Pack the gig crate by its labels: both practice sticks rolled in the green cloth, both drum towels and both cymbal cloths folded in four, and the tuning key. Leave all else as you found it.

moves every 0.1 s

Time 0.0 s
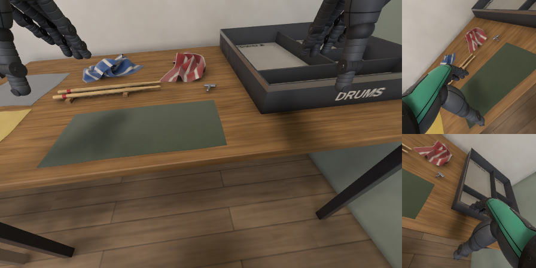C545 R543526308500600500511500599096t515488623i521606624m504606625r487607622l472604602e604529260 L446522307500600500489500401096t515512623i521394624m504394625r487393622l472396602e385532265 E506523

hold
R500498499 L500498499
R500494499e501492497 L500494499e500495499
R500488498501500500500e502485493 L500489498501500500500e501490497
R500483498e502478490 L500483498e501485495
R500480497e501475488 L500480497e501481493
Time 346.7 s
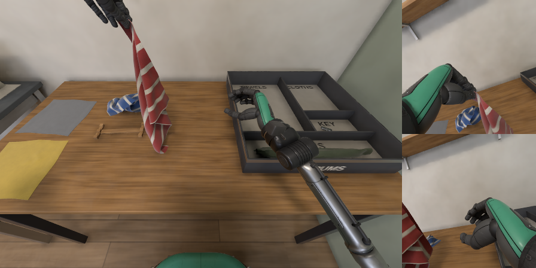C548 R521575346426537556532447579031t515524624i521569625m504569625r487570622l472572609e587599230 L455525359523585547512546412000t515460626i523450626m504450627r487454622l472451609e387542274 E500543

hold
hold
hold
hold
hold
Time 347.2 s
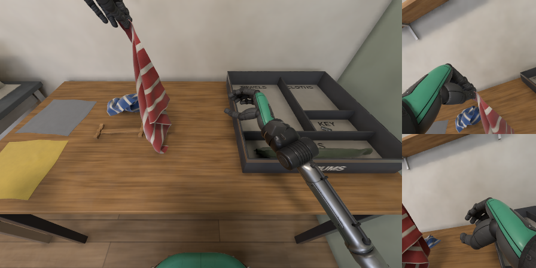C548 R521575346426537556532447579031t515524624i521569625m504569625r487570622l472572609e587599230 L455525359523585547512546412000t515460626i523450626m504450627r487454622l472451609e387542274 E500543

hold
hold
hold
hold
hold
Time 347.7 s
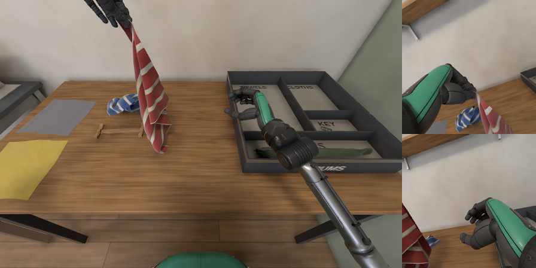C548 R521575346426537556532447579031t515524624i521569625m504569625r487570622l472572609e587599230 L455525359523585547512546412000t515460626i523450626m504450627r487454622l472451609e387542274 E500543

hold
hold
hold
hold
hold
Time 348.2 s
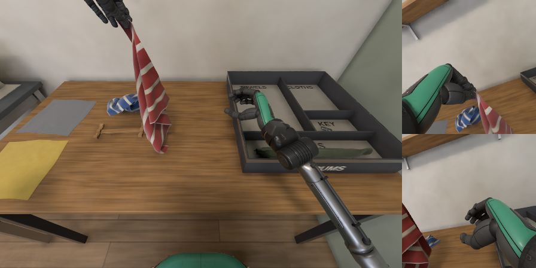C548 R521575346426537556532447579031t515524624i521569625m504569625r487570622l472572609e587599230 L455525359523585547512546412000t515460626i523450626m504450627r487454622l472451609e387542274 E500543

hold
hold
hold
hold
hold
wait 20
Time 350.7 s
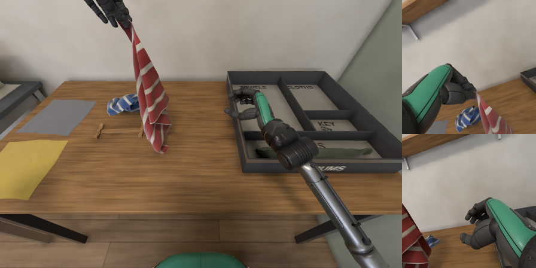C548 R521575346426537556532447579031t515524624i521569625m504569625r487570622l472572609e587599230 L455525359523585547512546412000t515460626i523450626m504450627r487454622l472451609e387542274 E500543

R499500501500498503500 L501500500500505500500
R497501502500496506500 L503500501500510500500
R496502503500495508500 L503499502500512500500
R496503502500496508500 L503499502500512500500
R497503502499496508500 L503499502500512500500
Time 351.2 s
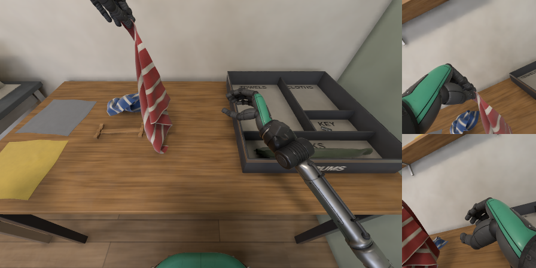C548 R520575347419529551533451581031t515524624i521569625m504569625r487570622l472572609e589598231 L457525360530585543497546411000t515460626i523450626m504450627r487454622l472451609e386543272 E500543

R497502502499496508500 L503499502500513500500
R497501502498495507500 L503499501500513500500
R497502502498496507500 L503499501500513500500
R497502502498496507500 L504500501500512500500
R496502502498496507500 L504500502500512499500
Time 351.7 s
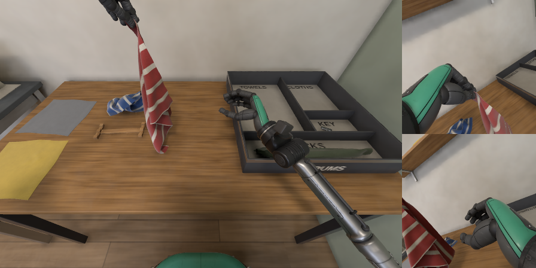C548 R518576348412520544533458584031t515524624i521569625m504569625r487570622l472572609e592596234 L459525360539586535477545414000t515460626i523450625m504450627r487454622l472451609e386544272 E500543

R496502502497496507500 L504499502500512499500
R496502502497496506500 L504498502500513500500e502499503
R496502502497496506500 L504498501500513500500
R496501502496496506500 L503498501500512500500
R496502502496496506500 L504500502500512500500
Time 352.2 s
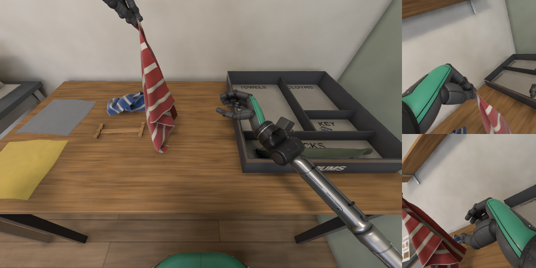C548 R516577348408513537531465588031t515524624i521569625m504569625r487570622l472572609e595594238 L461524361545585526461545420000t514459626i523451625m504450627r487454622l472451609e388544274 E500543

R496502503496496506500 L504500502500512499500
R496503502496496505500 L504500502500513499500
R496502502495497505500 L503499502500513500500
R496502502495497505500 L504499502500513500500
R496502502495496505500 L504499502500512500500
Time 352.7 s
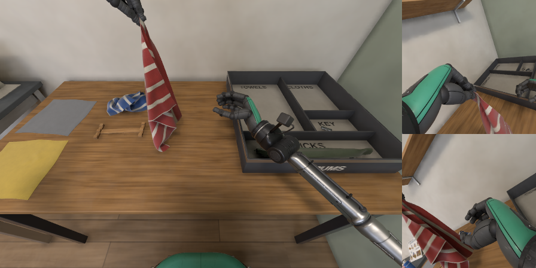C548 R513578350405506530528476593031t515524624i521569625m504569625r487570622l472572609e597591242 L463524361550585515443546432000t514459626i523451625m504450627r487454622l472451609e393545279 E500543

R497502502495496504500 L505499502500512500500
R497502502495497504500 L505499502500511500500
R497501501496498502500 L504499501500508500500
hold
hold
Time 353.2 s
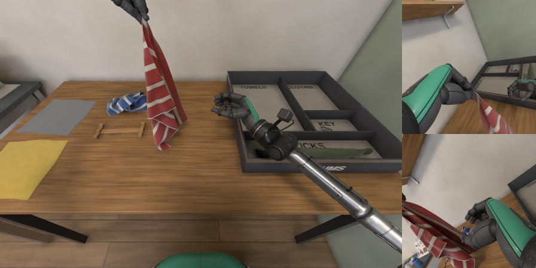C548 R512578350404503526525483595031t515524624i521569625m504569625r487570622l472572609e600588245 L465524362552585508434546440000t514459626i523451625m504450627r487454622l472451609e397545283 E500543

L499500499
hold
hold
hold
hold
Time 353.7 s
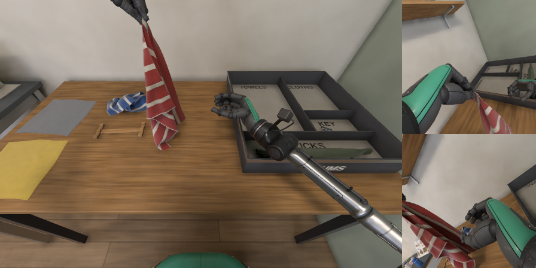C548 R512578350404503526525483595031t515524624i521569625m504569625r487570622l472572609e600588246 L465524362552585508434545440000t514459626i523451625m504450627r487454622l472451609e397545283 E500543

L499500500
hold
hold
L500499500
hold
hold
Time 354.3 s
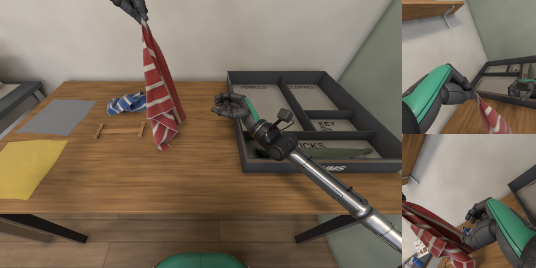C548 R512578350404503526525483595031t515524624i521569625m504569625r487570622l472572609e600588246 L465524362552585508434545440000t514459626i523451625m504450627r487454622l472451609e397545283 E500543

hold
hold
hold
hold
hold
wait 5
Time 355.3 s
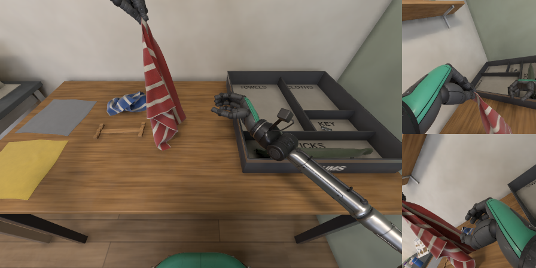C548 R512578350404503526525483595031t515524624i521569625m504569625r487570622l472572609e600588246 L465524362552585508434545440000t514459626i523451625m504450627r487454622l472451609e397545283 E500543

R489499503498492502500
R479500506495485503500
R479501509493483503500e519445555
R480503508493483502500e508448549
R480502507493484501500
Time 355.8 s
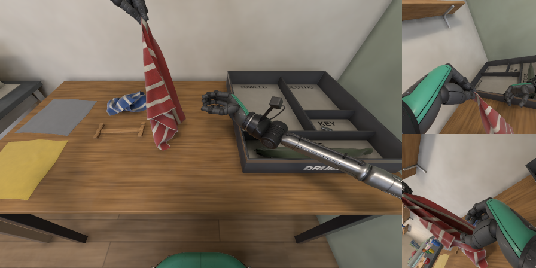C548 R502579352400500502502492600031t515524624i521569625m504569625r487570622l472572609e605570264 L465524362552585508434545440000t514459626i523451625m504450627r487454622l472451609e397545283 E500543

R480500506494485500500 L500499499
R481501504495488499500
R482500503496490498500
R482501503497493498500
R482500502498495499500
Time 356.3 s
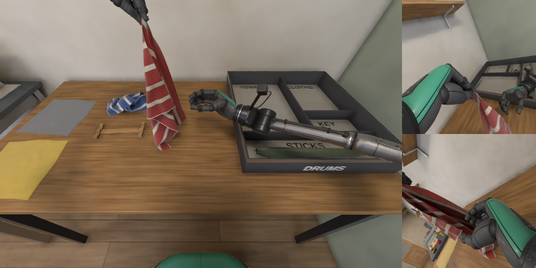C548 R493580354401500484484500599031t515524624i521569625m504569625r487570622l472572609e600557279 L465524362552585508434545440000t514459626i523451625m504450627r487454622l472451609e397545283 E500543

R482500500
R483498499500499500500
R484499498
R485500499
R485500498
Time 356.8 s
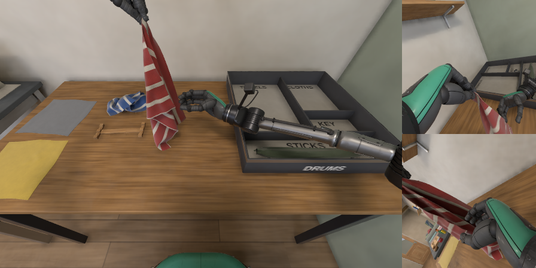C548 R484579353402500482482500598031t515524624i521569625m504569625r487570622l472572609e595558282 L465524362552585508434545440000t514459626i523451625m504450627r487454622l472451609e397545283 E500543

R485500497
R486500496
R487499497
R487499496
R488500496
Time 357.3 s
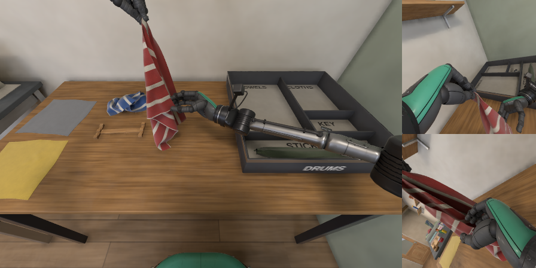C548 R477579352402500483483500598031t515524624i521569625m504569625r487570622l472572609e592562284 L465524362552585508434545440000t514459626i523451625m504450627r487454622l472451609e397545283 E500543

R493500497
hold
hold
hold
hold
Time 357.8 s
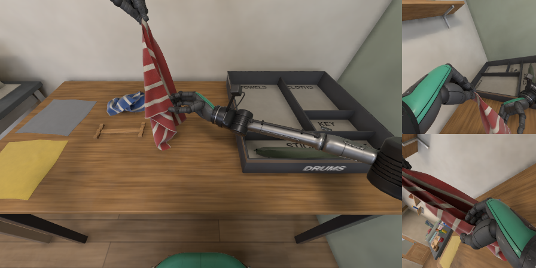C548 R476579351402500483483500598031t515524624i521569625m504569625r487570622l472572609e591563284 L465524362552585508434545440000t514459626i523451625m504450627r487454622l472451609e397545283 E500543

hold
hold
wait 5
Rt500503500i500499500m500499500r500498500l500498500
Rt500506500i500496500m500495500r500495500l500495500
Rr500495500l500495500
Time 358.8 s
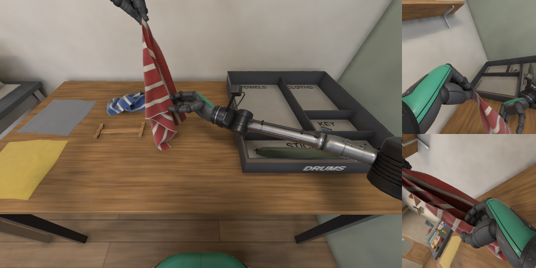C548 R476579351402500483483500598024t515528624i521567625m504566625r487566622l472568609e591563283 L465524362552585508434545440000t514459626i523451625m504450627r487454622l472451609e397545283 E500543

Rt500505500i500496500m500495500r500495500l500495500
Rt500504500i500496500m500495500r500495500l500494500
Rt500504500i500496500m500495500r500495500l500494500
Rt500504500i500496500m500495500r500495500l500494500
Rt500505500i500496500m500495500r500495500l500494500
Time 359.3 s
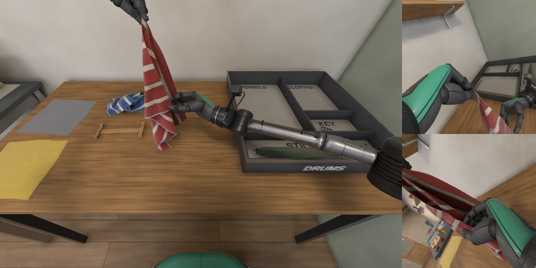C548 R476579351402500483483500598011t515534625i521561625m504559625r487559622l472559609e591563283 L465524362552585508434545440000t514459626i523451625m504450627r487454622l472451609e397545283 E500543

Rt500505500i500496500m500495500r500495500l500494500
Rt500505500i500496500m500495500r500495500l501494500
Rt500505500i500496500m500495500r500495500l501494500
Rt500505500i500495500m500495500r500495500l500495500
Rt500506500i500495500m500495500r500494500
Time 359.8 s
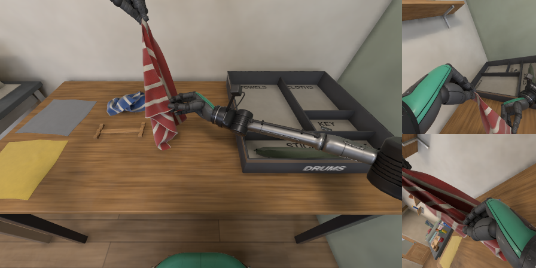C548 R476579351402500483483500598000t515540625i521555626m503551626r487550622l472550610e591563283 L465524362552585508434545440000t514459626i523451625m504450627r487454622l472451609e397545283 E500543

Rt500506500i500495500m501495500
Rt500507499i500494499
Rt500503498i500492498
Rt500514496i499493498m500495497
Rt501523492i499490496m500493496
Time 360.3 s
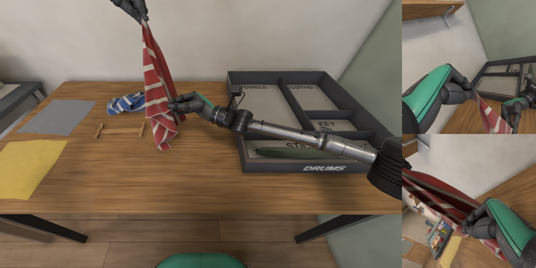C548 R476579351402500483483500598000t515540626i521552626m504550627r487547622l472549610e591563283 L465524362552585508434545440000t514460626i523451625m504450627r487454622l472451609e397545283 E500543

Rt503531488i498487494m501492495
Rm501491495
hold
Rt503526489
hold
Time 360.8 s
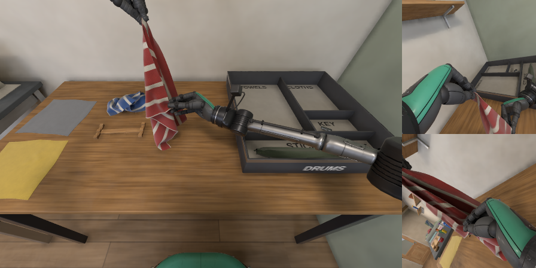C548 R476579351402500483483500598000t515544625i520554626m503549626r487547622l472549610e591563283 L465524362552585508434545440000t514460626i523451625m504450627r487454622l472451609e397545283 E500543

hold
hold
hold
hold
hold
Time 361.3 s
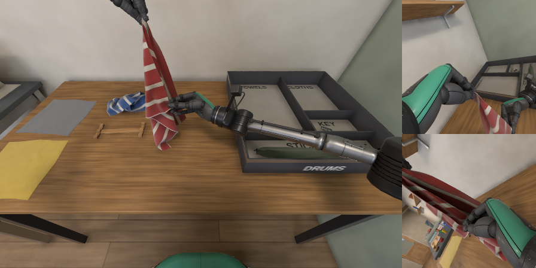C548 R476579351402500483483500598000t515544625i520554626m503549626r487547622l472549610e591563284 L465524362552585508434545440000t514460626i523451625m504450627r487454622l472451609e397545283 E500543

hold
hold
hold
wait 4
R507497500502506500500 L499500499500498500500
R514493500503512500500 L498500499500496500500
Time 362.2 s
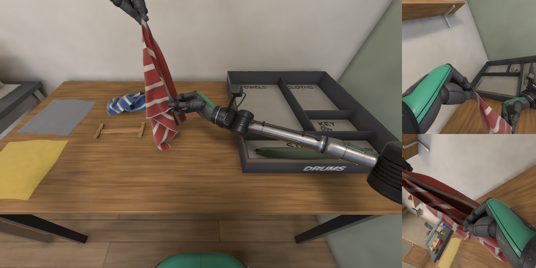C548 R478579351401500487487498599000t514544625i520554626m503549626r487547622l472549610e591564282 L464525362551585509435545439000t514460626i523451625m504450627r487454622l472451609e397545283 E500543

R519492499504515500500 L498499498500494501500
R520491499505515500500 L499498498500494501500
R519491500506514500500 L498498498501494501500
R519491501506513499500 L497500499500494500500
R518490501506513499500 L498499500500493500500
